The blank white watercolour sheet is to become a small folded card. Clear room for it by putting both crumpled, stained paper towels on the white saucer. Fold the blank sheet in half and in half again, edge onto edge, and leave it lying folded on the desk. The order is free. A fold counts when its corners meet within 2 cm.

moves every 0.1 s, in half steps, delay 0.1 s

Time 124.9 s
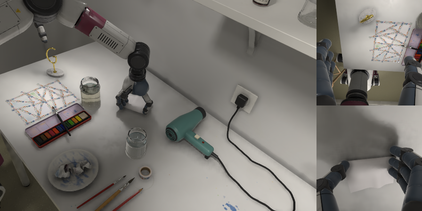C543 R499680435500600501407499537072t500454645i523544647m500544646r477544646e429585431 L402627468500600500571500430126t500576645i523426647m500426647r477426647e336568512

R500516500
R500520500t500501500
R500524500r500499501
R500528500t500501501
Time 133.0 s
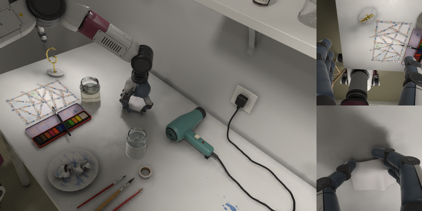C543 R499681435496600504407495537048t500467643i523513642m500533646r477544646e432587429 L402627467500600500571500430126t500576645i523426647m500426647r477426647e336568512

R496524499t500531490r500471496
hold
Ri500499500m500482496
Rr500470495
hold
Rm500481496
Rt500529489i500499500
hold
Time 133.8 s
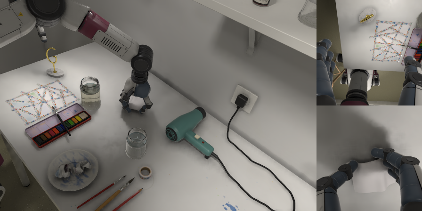C543 R499681435495600504407494537043t500472643i523512642m500532646r477543647e432586429 L402627467500600500571500430126t500576645i523426647m500426647r477426647e336568512

Rt500528490i500499500r500470495
Rt500527490i500499500m500481496
Ri500498500r500470495
Rt500524491m500481496r500470495
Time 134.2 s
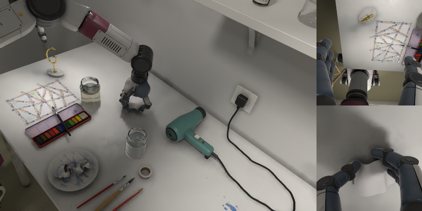C543 R499681435495600504407494537034t500479641i523510642m500531646r477541647e432587429 L402627468500600500571500430126t500576645i523426647m500426647r477426647e336568512

Ri500498500m500480496r500469495
hold
Rt500517493r500471495
R501522498t500513496i500501501m500484497r500474496
Rt500507499i500504502m500488499r500477497
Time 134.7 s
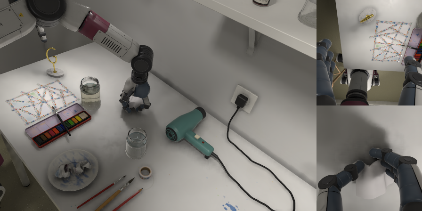C543 R499681435494600504407493537028t500483641i523509642m500528646r477538647e432587429 L402627467500600500571500430126t500576645i523426647m500426647r477426647e336568512

R503504500500500500500t500505499i500505502m500490498r500479497
R503506500498500499500t500495502i500514503m500498500r500488499
R501510498495500497500t500481503i500526503m500511500r500501499
R498506499t500475502i500530502m500519500r500508499
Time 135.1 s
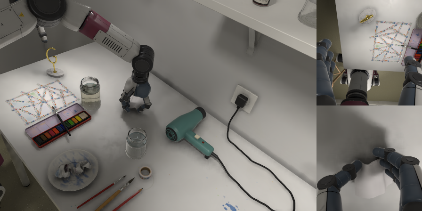C543 R499680435494600504407493537037t500473644i523522646m500528646r477539647e432586429 L402627468500600500571500430126t500576645i523426647m500426647r477426647e336568512

R498502499496500499500t500477501i500524501m500518500r500508499
R501500498t500480500r500509500
R500494500t500491500r500507500
R498492499t500498500r500505500
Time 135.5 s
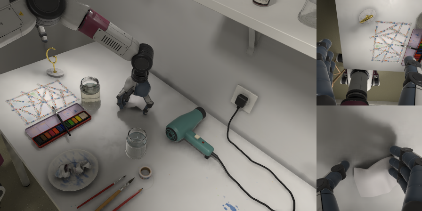C543 R499679435495600503407494537077t500450645i523545647m500545646r477547646e431585429 L402627468500600500571500430126t500576645i523426647m500426647r477426647e336568512

R500490497t500502500
R499484494
R497476493r500498500
R496470492
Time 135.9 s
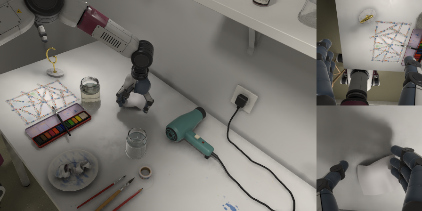C543 R498674434495600503407494537076t500452645i523546647m500546646r477549646e430583429 L402627468500600500571500430126t500576645i523426647m500426647r477426647e336568512

R497468490r500497500
R495468489
R496470492
R498480496
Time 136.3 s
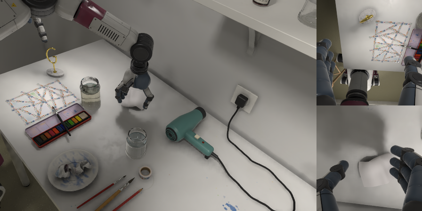C543 R498668432495600503407494537076t500452645i523546647m500546646r477547646e428578429 L402627468500600500571500430126t500576645i523426647m500426647r477426647e336568512

R500488497
hold
hold
hold
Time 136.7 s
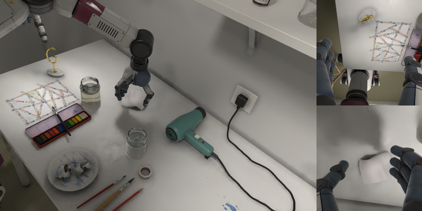C543 R498666432495600502407494537076t500452645i523546647m500546646r477546646e427577429 L402627468500600500571500430126t500576645i523426647m500426647r477426647e336568512

R501506520500492500500t500504500i500495500m500495500r500494500
R503510541500484500500
R503512556498480499500t500504500m500495500r500494500
R504510557498478499500t500504500i500495500m500495500r500495500
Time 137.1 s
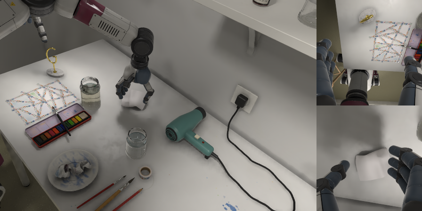C543 R498667439495600501404495528069t500455645i523542647m500542646r477541646e427580431 L402627468500600500571500430126t500576645i523426647m500426647r477426647e336568512

R503510558500478500500t500504500
R504514554500480500500t500504500
R503532534500488500500t500508499i500496499m500496500r500496500
R501544513t500502500i500499500m500499500r500500501
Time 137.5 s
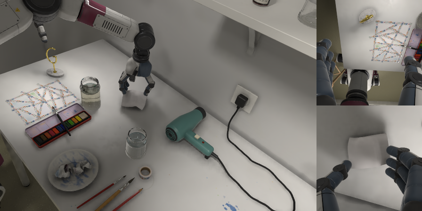C543 R499672449495600500401495515059t500461645i523537646m500537646r477537646e428586432 L402627468500600500571500430126t500576645i523426647m500426647r477426647e336568512

R500546503t500501500
R500540500m500501500r500501500e510516497
R500532500
R501524498
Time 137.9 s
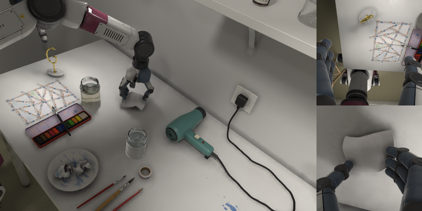C543 R499679449495600500401495515059t500461645i523538647m500538646r477538646e430590432 L402627468500600500571500430126t500576645i523426647m500426647r477426647e336568512

R501516498500498500500
Rt500499500
hold
hold
R498508499
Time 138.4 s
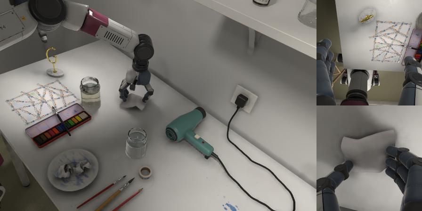C543 R499680449495600500401495514059t500461645i523538647m500538646r477538646e430591432 L402627468500600500571500430126t500576645i523426647m500426647r477426647e336568512

R498512499
R498516499t500498501
R500516500i500501500
Rm500501501
hold
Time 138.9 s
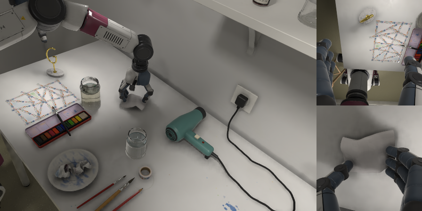C543 R499680449496600500401496514059t500461645i523538646m500538647r477538646e430592432 L402627468500600500571500430126t500576645i523426647m500426647r477426647e336568512

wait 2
R498516499t500508500i500492500m500492500r500491500
Rt500512500i500488500m500488500r500488500
Rm500488500r500488500
Rt500501500i500499500m500491500r500493500
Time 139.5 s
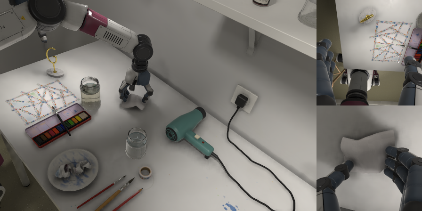C543 R499680449496600500401496514054t500463645i523535647m500534647r477532647e430591433 L402627468500600500571500430126t500576645i523426647m500426647r477426647e336568512

Rt500514498i500493499m500493498r500495499
Rt500527493i500487497m500486496r500489497
Rt500537487i500481496m500481494r500484495
Rm500481495
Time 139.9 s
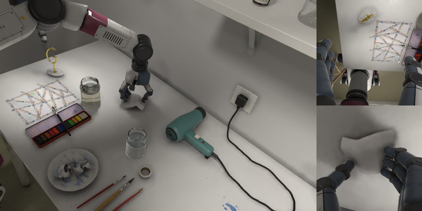C543 R499681449496600500401496514037t500473643i523532646m500528646r477524645e430592433 L402627468500600500571500430126t500576645i523426647m500426647r477426647e336568512

Rt500528489i500480496m500483496r500486496
R501514498t500519493i500480495m500484496r500489497
Rt500513496i500482496m500486497r500490498
Rt500510498i500484497m500488498r500492499
